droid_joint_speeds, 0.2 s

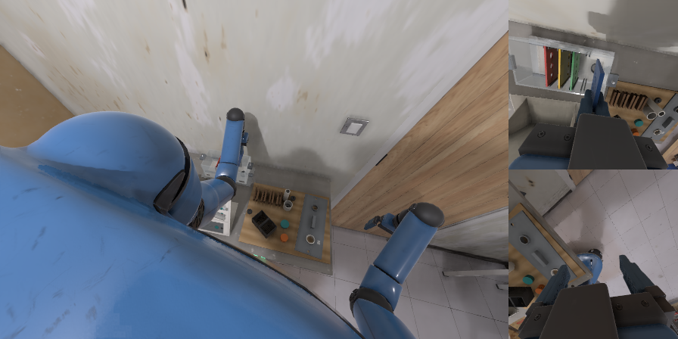R joints 4 20 92 0 -112 -4, 547 -251 216, 0 0 -100, 0 -100 0, 94. L joints 31 28 85 0 -112 -6, 516 480 244, 1 0 -100, 42 -91 0, 9. Torso joints 841. Base. Head 38 55. Camera 87 45 936, 45 35 -82, 62 -79 0

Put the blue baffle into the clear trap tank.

[0.00, 0.00, 0.00, 0.00, 0.00, 0.00, 0.00, 0.15, 0.02, -0.13, 0.02, 0.10, -0.14, 1.00, 0.000, 0.000, 0.000, 0.00, 0.00, 0.00]
